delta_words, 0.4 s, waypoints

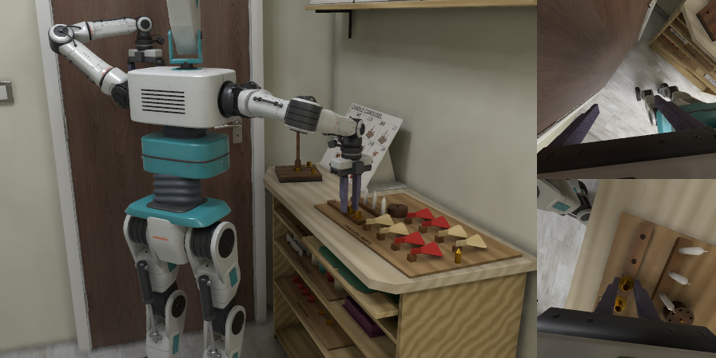R 255 601 1672, 0 100 0, 86 1 50, 34. L -472 294 2156, 0 100 0, 89 0 -46, 128. Base. Camera 1492, 0 29 96, 100 1 0

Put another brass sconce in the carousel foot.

R right 0 tipaway 0 close 34
